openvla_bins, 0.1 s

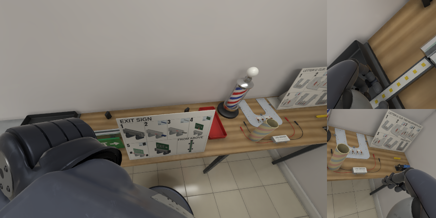R 546 168 297, 0 62 79, 56 -65 51, 96, tips 15 -12 123, 21 106 124, 4 106 125, -13 107 122, -28 104 102. L -561 167 712, -3 71 70, 6 70 -71, 7, tips 18 -31 106, 18 -62 108, 6 -45 63, -10 -43 56, -22 -41 51. Base. Head 34 52. Camera 725, 0 -62 -79

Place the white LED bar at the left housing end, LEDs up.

128 128 128 128 128 128 255 128 128 128 128 128 128 128 128 128 128 128 128 128 128 128 129 128 128 128 128 128 0 128 128 128 128 128 128 128 128 128 128 128 128 128 128 128 128 128 128 128 128
